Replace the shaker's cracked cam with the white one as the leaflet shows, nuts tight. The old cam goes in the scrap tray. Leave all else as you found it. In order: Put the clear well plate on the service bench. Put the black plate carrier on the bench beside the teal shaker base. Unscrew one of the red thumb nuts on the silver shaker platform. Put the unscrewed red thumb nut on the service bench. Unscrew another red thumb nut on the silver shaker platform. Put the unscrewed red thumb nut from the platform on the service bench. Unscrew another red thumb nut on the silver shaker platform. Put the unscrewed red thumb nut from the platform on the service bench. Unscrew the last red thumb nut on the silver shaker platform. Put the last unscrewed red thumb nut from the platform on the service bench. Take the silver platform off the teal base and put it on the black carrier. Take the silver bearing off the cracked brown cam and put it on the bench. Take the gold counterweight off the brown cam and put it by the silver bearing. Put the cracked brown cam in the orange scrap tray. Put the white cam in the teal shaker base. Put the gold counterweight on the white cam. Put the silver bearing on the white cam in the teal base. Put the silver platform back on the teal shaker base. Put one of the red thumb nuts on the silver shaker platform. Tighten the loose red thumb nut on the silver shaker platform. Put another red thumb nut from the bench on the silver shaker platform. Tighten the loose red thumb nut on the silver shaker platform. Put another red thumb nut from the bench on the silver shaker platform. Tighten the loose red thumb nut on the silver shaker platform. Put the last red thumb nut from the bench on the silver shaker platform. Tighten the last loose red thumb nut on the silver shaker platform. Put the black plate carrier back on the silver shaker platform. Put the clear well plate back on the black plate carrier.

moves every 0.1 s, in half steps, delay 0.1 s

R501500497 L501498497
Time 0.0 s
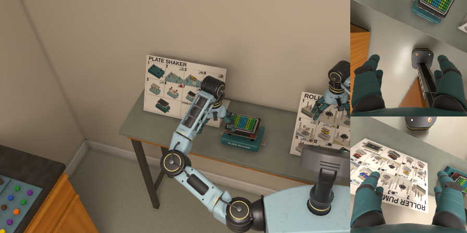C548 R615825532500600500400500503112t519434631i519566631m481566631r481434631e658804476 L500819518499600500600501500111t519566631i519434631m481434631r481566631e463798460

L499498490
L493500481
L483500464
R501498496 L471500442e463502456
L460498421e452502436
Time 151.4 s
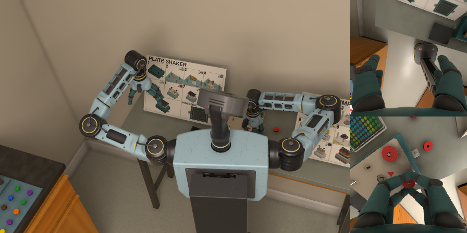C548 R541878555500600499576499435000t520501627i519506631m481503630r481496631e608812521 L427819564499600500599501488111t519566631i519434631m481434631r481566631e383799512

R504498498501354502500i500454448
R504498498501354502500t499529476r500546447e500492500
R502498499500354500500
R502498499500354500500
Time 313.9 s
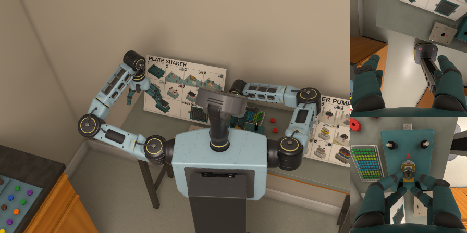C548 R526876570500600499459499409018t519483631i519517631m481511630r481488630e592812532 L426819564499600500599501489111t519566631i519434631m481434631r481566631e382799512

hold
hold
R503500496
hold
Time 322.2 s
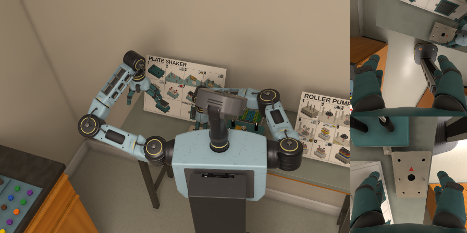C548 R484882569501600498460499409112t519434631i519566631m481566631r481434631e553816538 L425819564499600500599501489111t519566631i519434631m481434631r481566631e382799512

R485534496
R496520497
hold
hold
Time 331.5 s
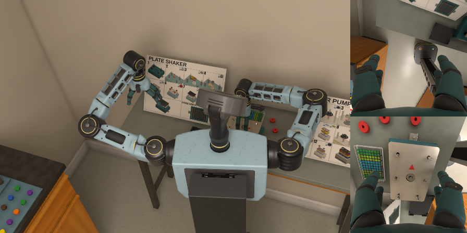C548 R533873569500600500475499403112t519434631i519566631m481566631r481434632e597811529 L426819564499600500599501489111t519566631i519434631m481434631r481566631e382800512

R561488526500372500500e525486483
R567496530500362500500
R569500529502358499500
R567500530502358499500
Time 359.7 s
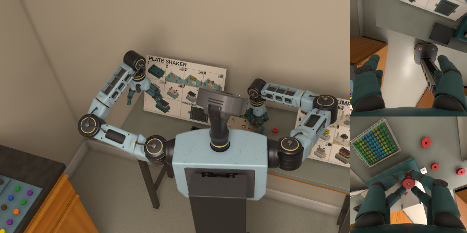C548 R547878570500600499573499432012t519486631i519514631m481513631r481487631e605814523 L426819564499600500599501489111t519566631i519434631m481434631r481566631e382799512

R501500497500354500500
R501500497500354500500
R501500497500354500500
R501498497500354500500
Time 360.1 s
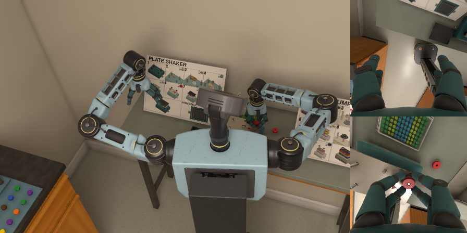C548 R548878571501600500598499521012t519486631i519514631m481513631r481487631e605812523 L426819564499600500599501489111t519566631i519434631m481434631r481566631e382799512

R501498497500354500500
R501498497500354500500e500494500
R503500496500354500500
R503500496500354500500
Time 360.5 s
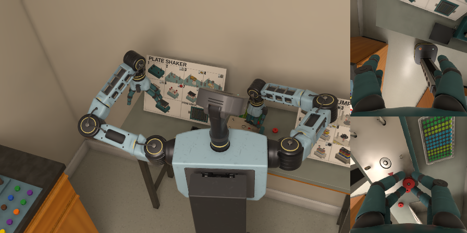C548 R548878571501600500557499582012t519486631i519514631m481513631r481487631e605812523 L426819564499600500599501489111t519566631i519434631m481434631r481566631e382799512

R501500497498354501500
R502498499498354501500
R502498499498354501500
R502498499500380500500e497490504
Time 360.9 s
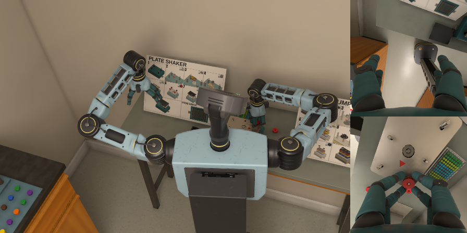C548 R548878572500600500475500597012t519486631i519514631m481513631r481487631e605811523 L426819564499600500599501489111t519566631i519434631m481434631r481566631e382799511

R501500497500424500500
hold
hold
hold
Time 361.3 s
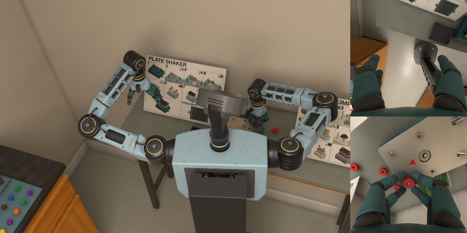C548 R547878572500600500436500577012t519486631i519514631m481513631r481487631e605810523 L426819564499600500599501489111t519566631i519434631m481434631r481566631e382799512

hold
R501498497t500504500i500495500m500495500r500504500
hold
R501498497501502502500t500504500i500495500m500495500r500505500
Rt500504500i500495500m500495500r500505500
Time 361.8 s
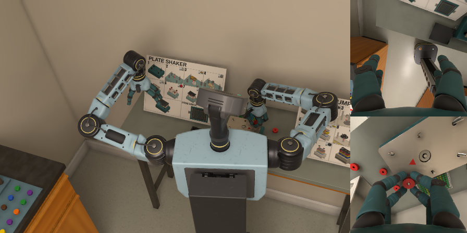C548 R547878572500600500436500577005t519490631i519510631m481510631r481490631e605810523 L426819564499600500599501489111t519566631i519434631m481434631r481566631e382799512

R501500497500504500500t500504500i500495500m500495500r500505500
R501500497500508500500t500504500r500505500
R501500497500520500500t500506497i500490495m500489495r500510495
R501500497500538500500t500518490i500473483m500472482r500527483
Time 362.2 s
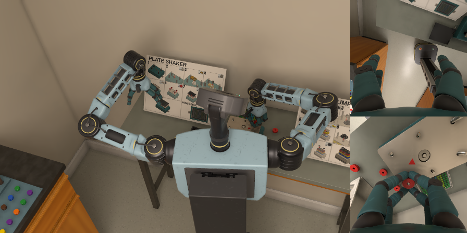C548 R547878572500600500439500579000t519493631i519507632m481507632r481493632e605810523 L426819564499600500599501489111t519566631i519434631m481434631r481566631e382799512

R501498497500574500500t500527482i500461468m500460467r500539468
R501498497500610500500t500530479i500457461m500457460r500542461
R501498497500634500500t500528480i500459463m500459463r500540464
R501498497502644499500t499530477i500457457m500456456r500543458
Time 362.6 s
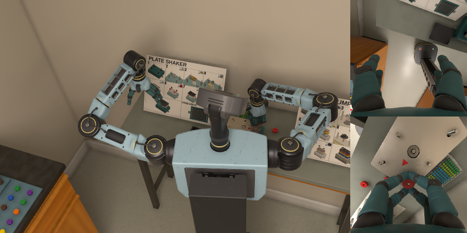C548 R548878572500600500490500600000t519496630i519504630m481505631r481496630e605811523 L426819564499600500599501489111t519566631i519434631m481434631r481566631e382799512

R501498497502648499500t499533473i500454450m500454449r500545451
R501498497502648499500t499534471i500454447m500453446r500546448
R501498497500648500500e500500500
R501498497500648500500t500533472r500545448
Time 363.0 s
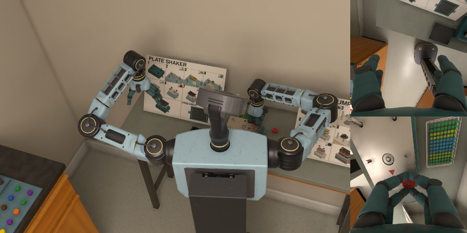C548 R548878571501600500561499579000t518496629i519505630m481505631r481496630e605812523 L426819564499600500599501489111t519566631i519434631m481434631r481566631e382799512

R502496499500648500500
R501496497502648499500
R501496497502648499500
R501498497502648499500
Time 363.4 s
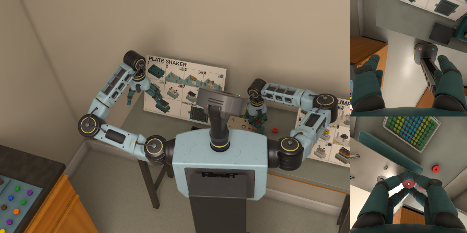C548 R548878570501600499600499494000t519496629i519505630m481505631r481496630e605813523 L426819564499600500599501489111t519566631i519434631m481434631r481566631e382799512

R501498497500648500500e500500500
R501498497500646500500
R501498497500646500500
R501498497500648500500
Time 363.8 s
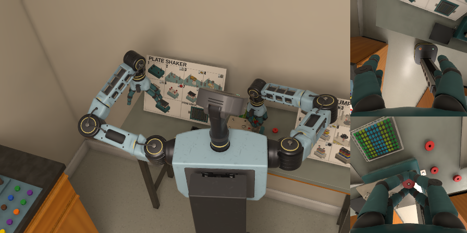C548 R547878570500600499568499427000t519496629i519505630m481505631r481496630e605813523 L426819564499600500599501489111t519566631i519434631m481434631r481566631e382799512

R501498497500648500500
R501498497500648500500
R501498497500648500500
R501496497502648499500e498502501
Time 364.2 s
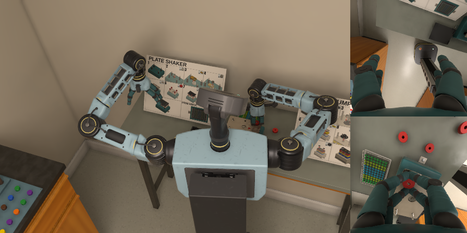C548 R547878571499600499478499403000t519496629i519505630m481505631r481496630e606815522 L426819564499600500599501489111t519566631i519434631m481434631r481566631e382799512

R501496497500648500500
R501498497500646500500
R501498497500648500500
R501498497500648500500
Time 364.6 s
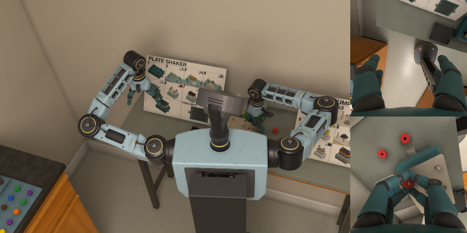C548 R546878571499600500417499444000t519496629i519505630m481505631r481496630e606815522 L426819564499600500599501489111t519566631i519434631m481434631r481566631e382799511

R501496497500648500500e500502500
R501496497500640500500
R501496497500598500500
R501498497500552500500
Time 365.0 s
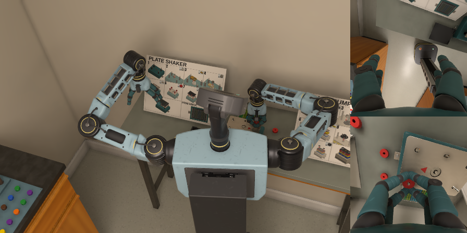C548 R547878572500600500403500525000t519496629i519505630m481505631r481496630e606816522 L426819564499600500599501489111t519566631i519434631m481434631r481566631e382799512

hold
Rt500530477i500456456m500456455r500543457
Rt500526482i500460465m500460464r500538466
Rt500525483i500461467m500461466r500537468
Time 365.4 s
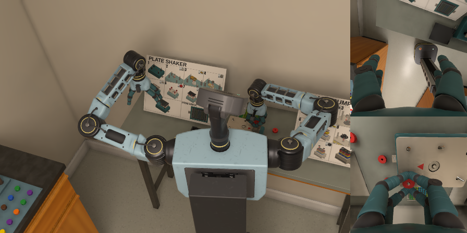C548 R547878572500600500408500538000t519496629i519505631m481504630r481498629e606816522 L426819564499600500599501489111t519566631i519434631m481434631r481566631e382799512

Rt499522486i500464471m500465471r500533473
R501498497500494500500t499511494i500479486m500480486r500518488
R501498497500482500500t499496500i500500498m500501498r500497499
R501498497500466500500t500491502i500508501m500509501r500489502
R501498497500436500500i500508501m500509501r500489502
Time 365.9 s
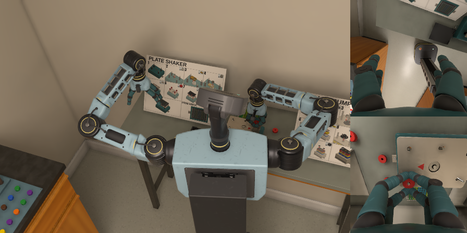C548 R547878572500600500406500533000t519493629i519506630m481504629r481497629e606816522 L426819564499600500599501489111t519566631i519434631m481434631r481566631e382799512

R501496497500402500500i500507501m500510502r500489503
R501498497500374500500r500494501
R501498497500360500500m500502500r500498500
R501500497500354500500e497490504
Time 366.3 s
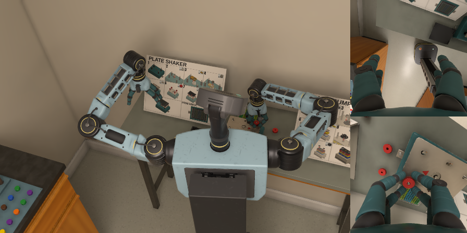C548 R547878571500600500403500476011t519487631i519513631m481514631r481486631e606816522 L426819564499600500599501489111t519566631i519434631m481434631r481566631e382799512

R501498497500354500500m500499500r500501500
R501498497500354500500
R501498497500354500500
R501500497500354500500
